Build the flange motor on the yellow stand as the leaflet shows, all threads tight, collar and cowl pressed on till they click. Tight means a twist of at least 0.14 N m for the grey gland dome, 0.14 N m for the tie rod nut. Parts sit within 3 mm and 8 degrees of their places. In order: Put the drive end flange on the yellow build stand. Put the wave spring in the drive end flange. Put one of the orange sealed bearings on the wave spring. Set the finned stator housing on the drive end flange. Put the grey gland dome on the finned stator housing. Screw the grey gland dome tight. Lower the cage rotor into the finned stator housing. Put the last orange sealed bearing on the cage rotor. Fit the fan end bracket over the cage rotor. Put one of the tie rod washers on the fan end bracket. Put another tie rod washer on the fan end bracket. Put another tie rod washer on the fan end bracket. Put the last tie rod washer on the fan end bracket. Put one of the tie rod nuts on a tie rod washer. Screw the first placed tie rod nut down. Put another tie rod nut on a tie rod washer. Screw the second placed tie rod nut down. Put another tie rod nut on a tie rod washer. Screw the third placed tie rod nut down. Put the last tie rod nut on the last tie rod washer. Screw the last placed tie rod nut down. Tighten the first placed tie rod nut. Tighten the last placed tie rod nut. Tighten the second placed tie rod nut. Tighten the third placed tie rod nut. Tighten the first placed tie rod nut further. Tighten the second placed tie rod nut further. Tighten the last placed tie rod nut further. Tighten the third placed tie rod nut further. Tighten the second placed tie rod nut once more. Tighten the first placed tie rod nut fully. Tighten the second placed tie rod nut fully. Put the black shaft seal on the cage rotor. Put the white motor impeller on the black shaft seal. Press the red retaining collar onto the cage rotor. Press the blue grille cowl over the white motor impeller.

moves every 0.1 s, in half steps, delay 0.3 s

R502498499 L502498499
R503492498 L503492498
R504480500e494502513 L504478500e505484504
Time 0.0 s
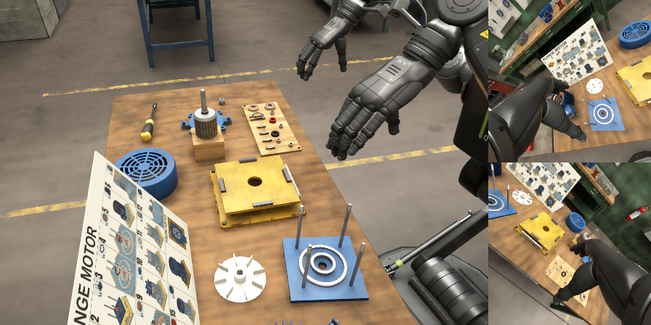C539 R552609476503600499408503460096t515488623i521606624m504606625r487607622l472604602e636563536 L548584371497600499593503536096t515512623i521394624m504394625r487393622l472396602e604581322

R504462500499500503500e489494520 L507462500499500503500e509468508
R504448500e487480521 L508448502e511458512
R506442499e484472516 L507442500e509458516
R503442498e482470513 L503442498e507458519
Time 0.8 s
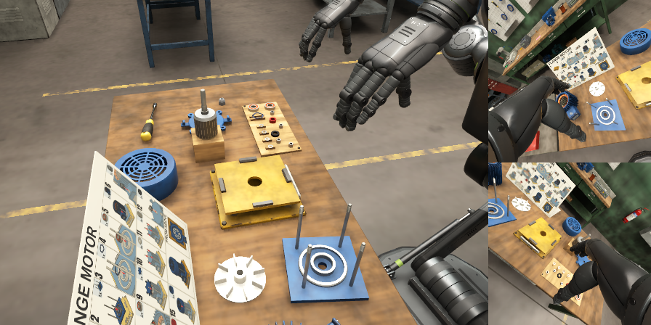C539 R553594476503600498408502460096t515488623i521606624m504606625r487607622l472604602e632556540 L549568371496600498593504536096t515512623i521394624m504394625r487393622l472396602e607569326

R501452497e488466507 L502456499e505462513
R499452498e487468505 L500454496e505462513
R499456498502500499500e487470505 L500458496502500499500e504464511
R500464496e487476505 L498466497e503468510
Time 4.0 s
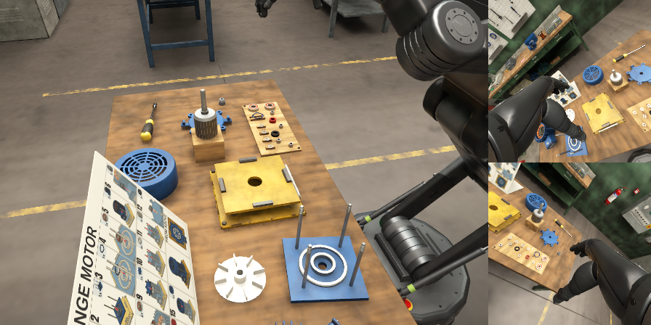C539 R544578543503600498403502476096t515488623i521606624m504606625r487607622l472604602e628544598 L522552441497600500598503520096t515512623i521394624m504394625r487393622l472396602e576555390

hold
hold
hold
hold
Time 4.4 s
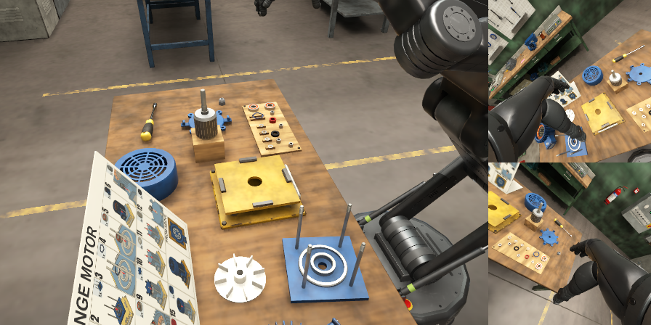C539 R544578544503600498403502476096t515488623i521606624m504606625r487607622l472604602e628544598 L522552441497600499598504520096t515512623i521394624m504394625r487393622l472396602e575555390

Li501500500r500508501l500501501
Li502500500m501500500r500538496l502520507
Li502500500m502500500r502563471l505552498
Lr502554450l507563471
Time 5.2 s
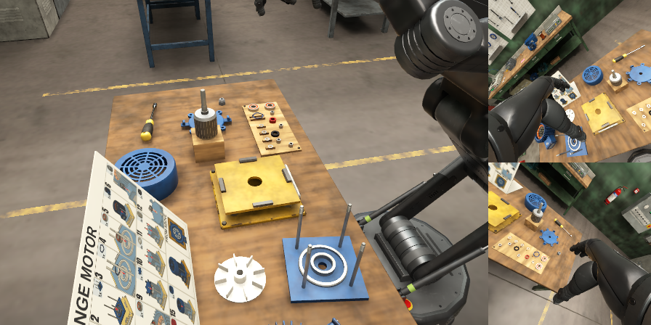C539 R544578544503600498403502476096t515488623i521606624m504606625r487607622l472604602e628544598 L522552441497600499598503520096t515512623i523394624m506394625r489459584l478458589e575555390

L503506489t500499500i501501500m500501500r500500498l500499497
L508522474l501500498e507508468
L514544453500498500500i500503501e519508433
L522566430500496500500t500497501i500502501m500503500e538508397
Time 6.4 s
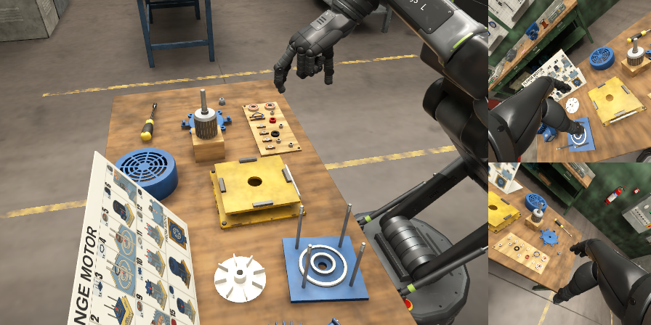C539 R544578544503600498403502476096t515488623i521606624m504606625r487607622l472604602e628544598 L531585410496600500597504524085t515502625i524404627m506401625r490460566l479460559e597564352

L519592404500496500500t500497500m500504500
L521594405500496500500t500495500m500505500
L522596406500496500500t500496500i500504500
L523592411500496500500t500496500i500505500m500505500
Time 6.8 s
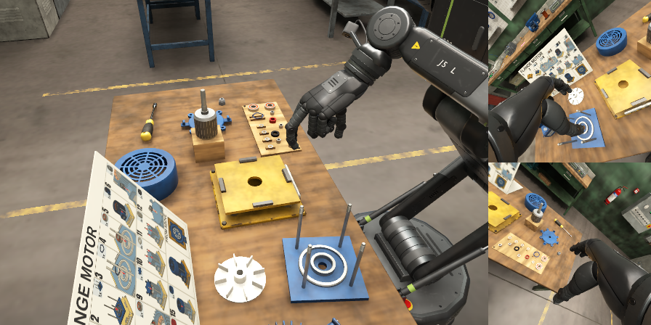C539 R544578544503600498403502476096t515488623i521606624m504606625r487607622l472604602e628545598 L535603393496600499596504526078t515500625i523409626m506405626r490460566l479461560e609572342

L520574426t500496500i500505500m500505500
L516552447500498500500t500499500i500501500m500501500
L509530467t500489500i500506500m500505499r500500498l500500498
L504512486t500499500i500501500m500502500r500500499l500500499
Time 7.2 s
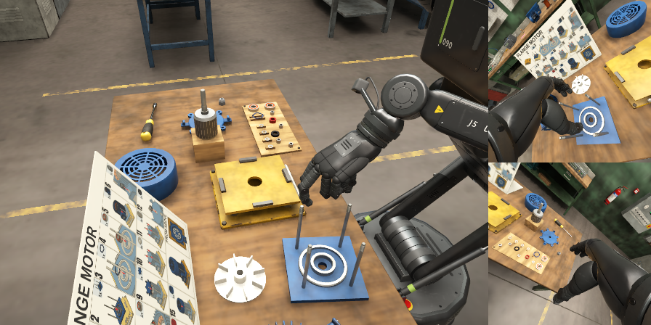C539 R544578543503600498403502476096t515488623i521606624m504606625r487607622l472604602e628545598 L540623373497600499596503529067t515494625i524413625m506412626r490460566l479461560e628580333

Lt500495500i500504500m500504500
Lt500503500i500498500m500499500r500500501
Lm500499500
hold
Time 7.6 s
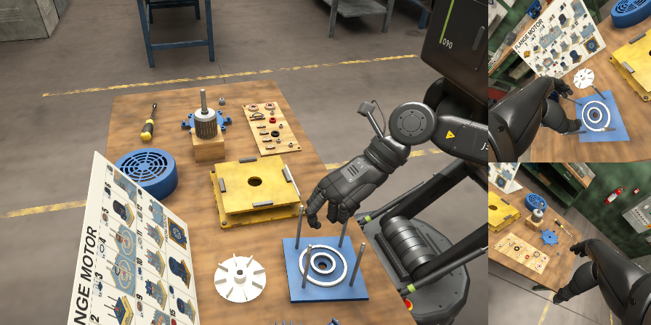C539 R544578543503600498403502476096t515488623i521606624m504606625r487607622l472604602e628545598 L541628368497600499596503529059t515489625i524416625m506415625r490460565l478461559e632580332

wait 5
L499522498e500500500
L499550498
L499574498
L499588498
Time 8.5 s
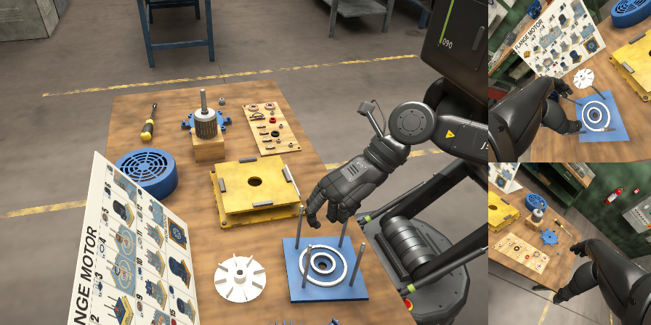C539 R544578543503600498403502476096t515488623i521606624m504606625r487607622l472604602e628545598 L541628368497600499596503529062t515491625i524415625m506415625r490460566l478461559e631580332

L499596498
L500600500
L499594503
L499586503e487532514
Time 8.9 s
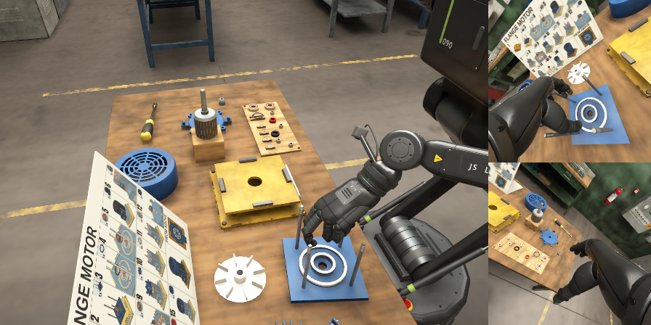C539 R544578543503600498403502476096t515488623i521606624m504606625r487607622l472604602e628544598 L541646368497600499596503529062t515491625i524415625m506415625r490460566l478461559e631586334

L497562502e487518510
L497538499e492514507
L497516499
hold
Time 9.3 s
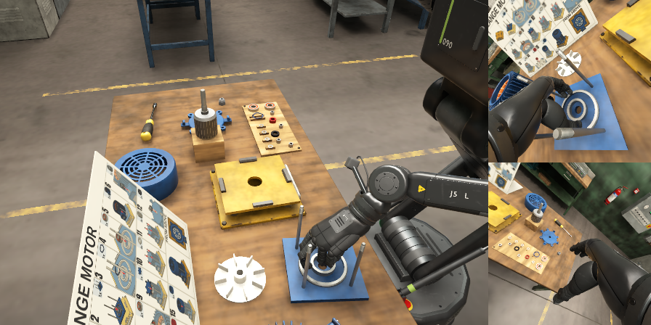C539 R544578543503600498403502476096t515488623i521606624m504606625r487607622l472604602e628544598 L540663369497600499596503529062t515491625i524415625m506415625r490460566l478461559e628593336

hold
L499502498t500498500i501503500m500503500
Lt500493500i501508500m500508500
Lt500489500i500512500m500512500
Lt500495500i500511500m500512500
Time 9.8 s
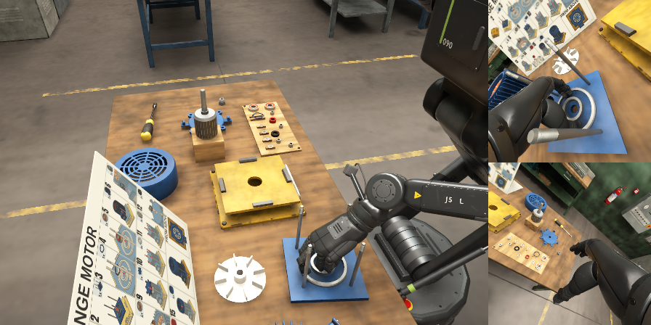C539 R544578544503600498403502476096t515488623i521606624m504606625r487607622l472604602e628545598 L540665369497600499595504529061t515491625i523417625m506415625r490460566l478461559e628594337

Lt500494499i499501499m500501499
Lt501478496i499507498m500506497r500499498l501500498
Lt503463490i498514496m500512495r500500497
Lt504460489i498517496m500515495l501499497
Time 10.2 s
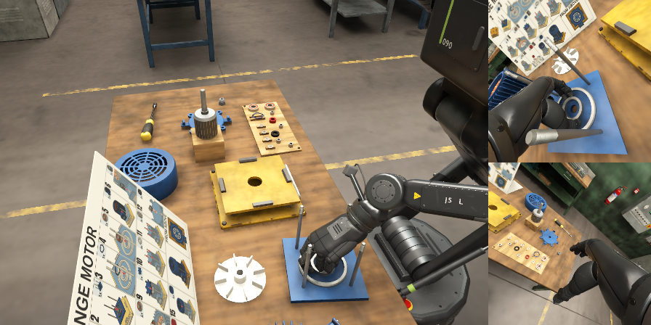C539 R544578544503600498403502476096t515488623i521606624m504606625r487607622l472604602e628545598 L540666369497600499595503529049t515488625i524425626m506424626r490460566l478461559e628594337

Lt504459487i498521495m500519494r500500497
Lr500500497l501500498
Lr500500497l500500498
Lr500500497l500500498
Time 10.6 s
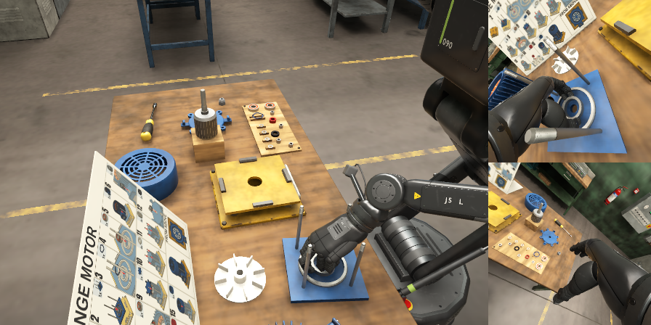C539 R544578544503600498403502476096t515488623i521606624m504606625r487607622l472604602e628545598 L541666369497600499596503529047t515485624i524425625m506423625r490460563l479460556e628594337

hold
Lr500499497l500499498
hold
L497494499
L496476498r499499499l500499499
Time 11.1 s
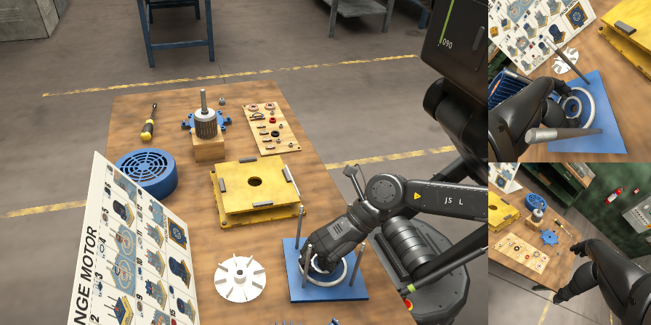C539 R544578544503600498403502476096t515488623i521606624m504606625r487607622l472604602e628545598 L541666369497600499595503530046t515485624i524425625m507424625r490460559l479460554e628594337

L496452498
L493420500
L494398506i497522495m499520494r500499499l500500499
L485408527500498500500
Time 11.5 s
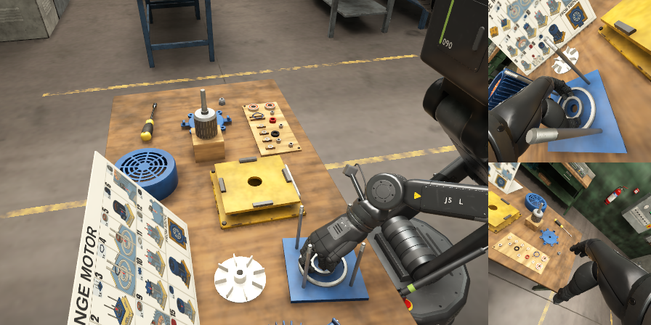C539 R544578543503600498403502476096t515488623i521606624m504606625r487607622l472604602e628545598 L541665369498600499595503530046t515485624i524424625m507423625r490459557l478459552e628594337

L474434552500496500500
L460468579500494500500e430508531
L450484593500492500500e416518546
L445494601500492500500e409524559
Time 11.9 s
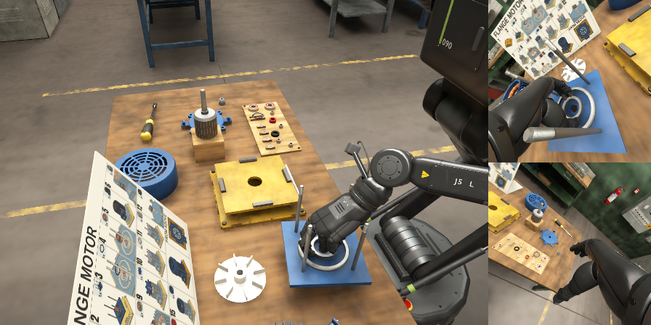C539 R544578543503600498403502476096t515488623i521606624m504606625r487607622l472604602e628545598 L539649370497600499595503530046t515485624i524424625m506423625r490458556l478458551e628588335

L443492602500492500500e410522568
L443494605498492501500e410520577
L443496602498492501500e416516583
L446494598501492502500e423512586
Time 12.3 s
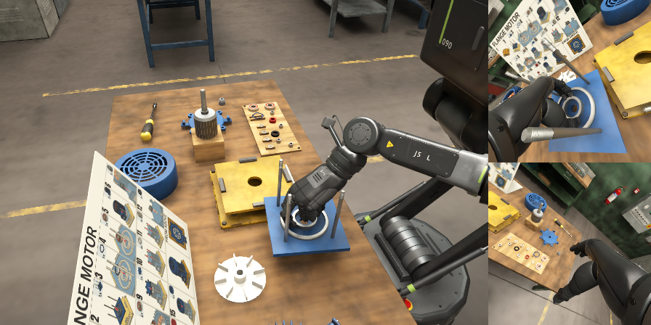C539 R544578543503600498403502476096t515488623i521606624m504606625r487607622l472604602e628544598 L529646387497600499594503535046t515485624i524424625m506423625r490458556l478459551e613592344

L446492591501492502500e432506586
L449490585500492500500e440500585
L455488579498494501500e448498583
L469488559499496503500e465498564
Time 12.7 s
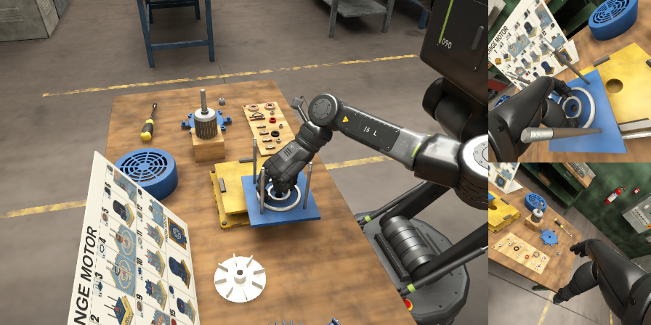C539 R544578544503600498403502476096t515488623i521606624m504606625r487607622l472604602e628544598 L517647408497600499591503540046t515485624i524424625m506423625r490458556l478459551e595596360

L484494539e479500544
L490500522501498502500e487500530
L493506516e491504524
L496502509500498500500e493502516
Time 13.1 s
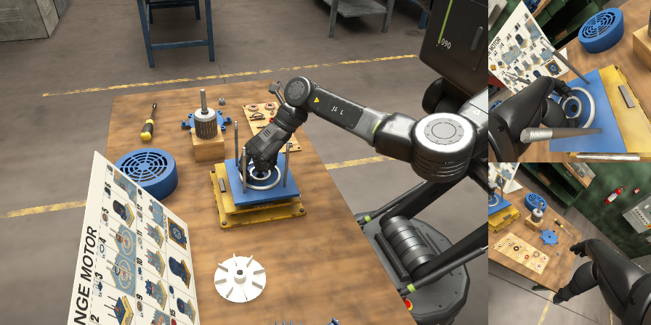C539 R544578544503600498403502476096t515488623i521606624m504606625r487607622l472604602e628545598 L507647425497600498590503544046t515485624i524424625m506423625r490458556l478459551e584596377

L499494503e495500507
Le498496501
hold
hold
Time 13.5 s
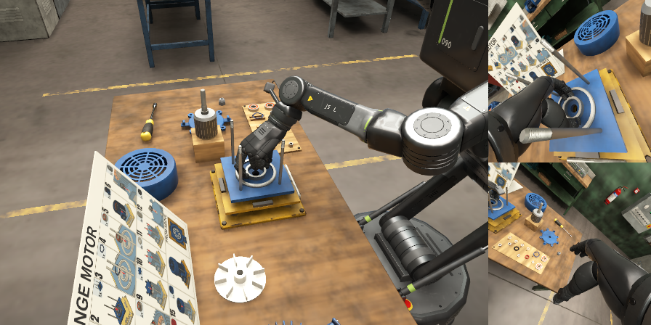C539 R544578544503600498403502476096t515488623i521606624m504606625r487607622l472604602e628544598 L505649428497600499589503545046t515485624i524424625m506423625r490458556l478459551e583597382

hold
hold
hold
Lt502460488m500520493r500499500
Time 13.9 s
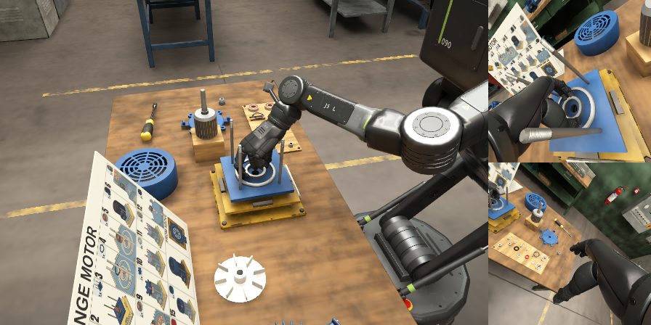C539 R544578544503600498403502476096t515488623i521606624m504606625r487607622l472604602e628544598 L505649428497600499589503546046t515485624i524424625m506423625r490458556l478459551e583597382

L503488498
hold
hold
hold
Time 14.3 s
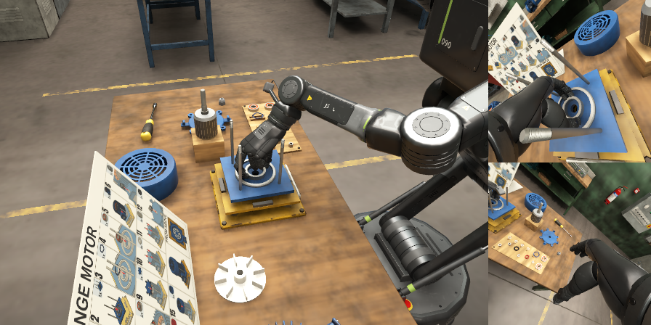C539 R544578544503600498403502476096t515488623i521606624m504606625r487607622l472604602e628544598 L505649428497600499589503546046t515485624i524425625m506423625r490457556l478459551e583597382

hold
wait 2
L502502503497498499500
L500514507495498499500t505460488
L500518507495498499500
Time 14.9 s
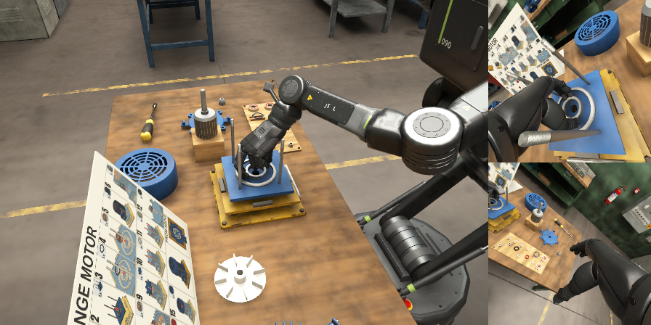C539 R544578544503600498403502476096t515488623i521606624m504606625r487607622l472604602e628544598 L505648428497600499589503546046t514485624i524425625m506423625r490457556l478459551e583597381

L498512501
L502508499
L504508500
hold
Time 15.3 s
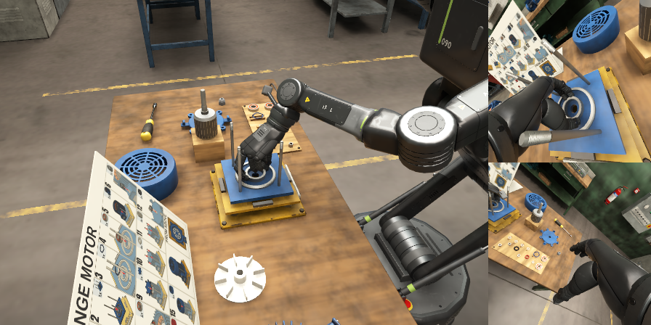C539 R544578544503600498403502476096t515488623i521606624m504606625r487607622l472604602e628544598 L505652429498600496588504547046t515485624i524425625m506423625r490457556l478459551e582599385

hold
L504498500
hold
hold
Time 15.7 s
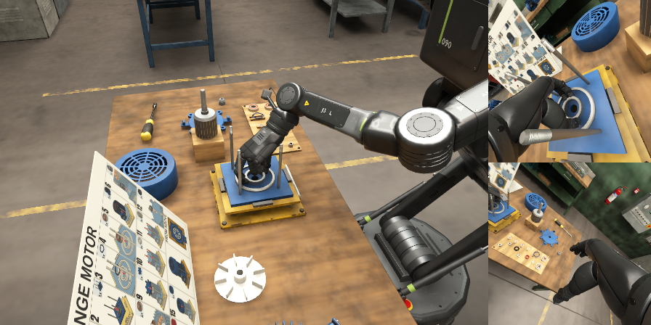C539 R544578544503600498403502476096t515488623i521606624m504606625r487607622l472604602e628544598 L505654429498600496588504547046t515485624i524425625m506423625r490457556l478459551e582600385

L502492499
hold
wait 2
L502492499
hold
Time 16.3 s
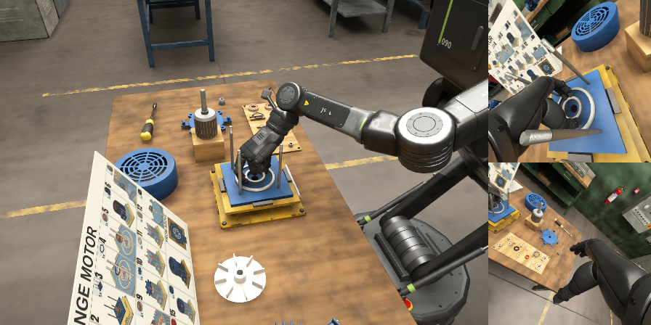C539 R544578544503600498403502476096t515488623i521606624m504606625r487607622l472604602e628544598 L505654429498600496588504547046t515485624i524425625m506423625r490457556l478459551e582600385

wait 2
L502498499t503471494i498515497m500514496
L504500500t501491499i499504499m500504499
L504502500t500501500i500499500m500499500
L504504500t500501500i500499500m500499500
Lt500502500i500499500m500499500
Lt500502500i500498500m500498500
Lt500507500i500494500m500494500r500501502l500501501
Lt501509500i499490500m500490500r500502503l500501504
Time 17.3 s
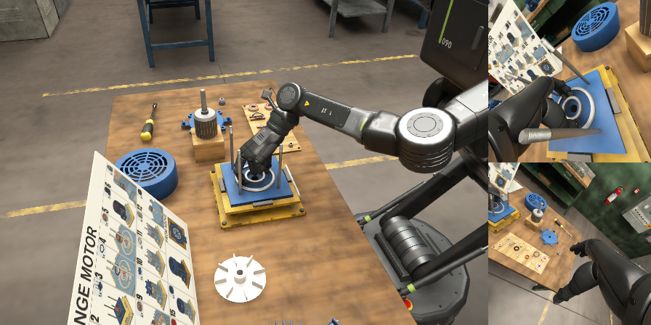C539 R544578544503600498403502476096t515488623i521606624m504606625r487607622l472604602e628544598 L505654429498600496588504547051t515487624i524422625m506421626r490457556l478459551e582600385

Li499490500m500493500r500503505l500501503
Li499492499m500498499r500501506l501501505
Lt501503499i500493499r500500504l501500503
Lm500502500r500499503l500500503
Li500493500r500500502l500500502
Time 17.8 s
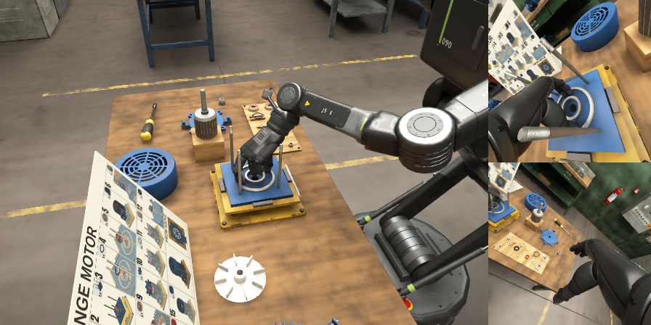C539 R544578544503600498403502476096t515488623i521606624m504606625r487607622l472604602e628544598 L505654430498600496588504547064t515493625i524416626m506412626r490459559l478460554e582600385

Lr500500502
Lt500503500m500501500
Li501493500r500501501l501500501
hold
Lt500504501
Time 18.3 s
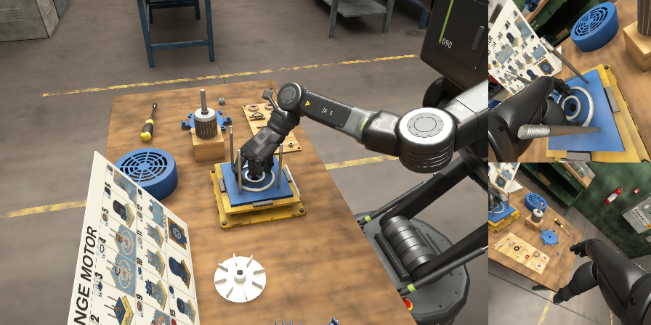C539 R544578544503600498403502476096t515488623i521606624m504606625r487607622l472604602e628544598 L505654430498600496588504546063t515492624i523414626m506415625r490460566l479460559e582600385

Rr500498500 Ll500501501
Ri501500500m501500500r500475500l501490505
Ri502500500m502500500r501445484l504460505 Li501493499
Ri502500500r502441459l507438483
Rr502462446l506448457
Rr502487462l503476456
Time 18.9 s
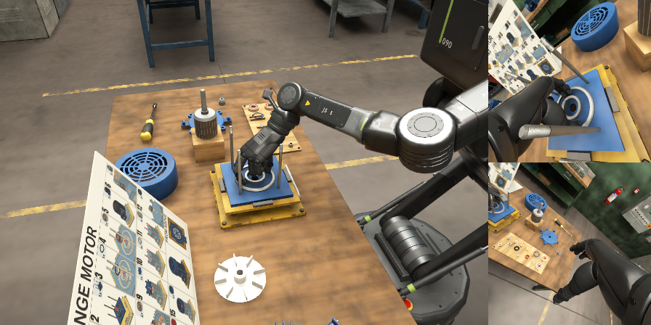C539 R544578544503600498403502476096t515488623i522605624m504606625r487591622l472598605e628544598 L505654430498600496588504547062t515492625i523414626m506415625r490460566l479461560e582600385

Rl500497473 Lt499504499
Rr500500496l500500493
R498502497500498500500t500501500i501498501l500500496 L501498497t499502499i501497500
R490520490500490500500i501499501m500498500l501500498 L501478497t500497500i500502500m500502500
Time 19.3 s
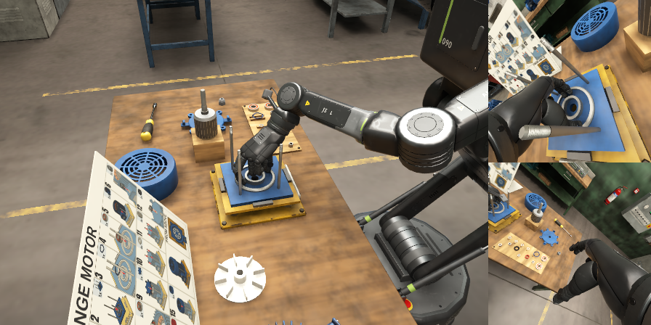C539 R544578544503600498403502476096t515488623i523606624m506606625r490540568l478539563e628544598 L505654430498600496588504547063t515492625i524414625m506415625r490460566l478461560e582600385

R478544482500480500500t500503501i500495501m500497500 L501450497t500492500i500505500m500504500r500500497l501500497
R466576473500466500500t500504501m500495500 L500410496t500500501i500502500m500499500r500500501l501500500
R456598468500454500500t500511503m500497501r500500499l500501499 L500382496t500503500m500498500r500500501e485444486
R451610466500448500500t500505501i500503499m500498500 L500370493e484434484
